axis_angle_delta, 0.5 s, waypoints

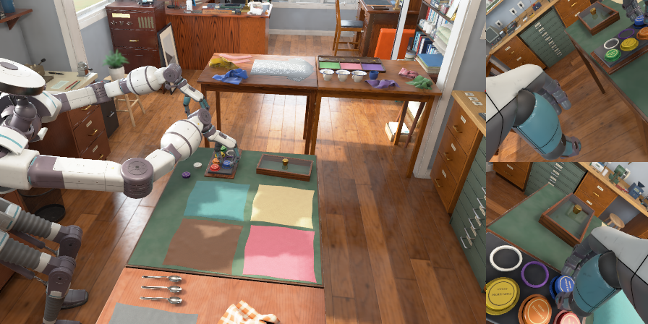R 936 88 854, 0 0 -100, 95 -33 0, 30, tips 21 33 153, 30 84 154, 6 83 154. L 820 470 924, 0 1 -100, -94 33 0, 54, tips 22 -21 154, 30 -95 155, 6 -96 154. Base. Camera 741 -1430 1849, 15 82 -55, 98 -18 0

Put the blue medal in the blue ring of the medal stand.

right position: 0.1 0.0 -0.5; gripper: 1.5; thumb: 0.1 1.1 -0.2; index: 0.0 -0.7 -0.2; middle: 0.0 -0.4 -0.1
left position: 0.0 0.0 0.0; gripper: 5.5; thumb: 0.0 0.0 0.0; index: 0.0 0.0 0.0; middle: 0.0 0.0 0.0
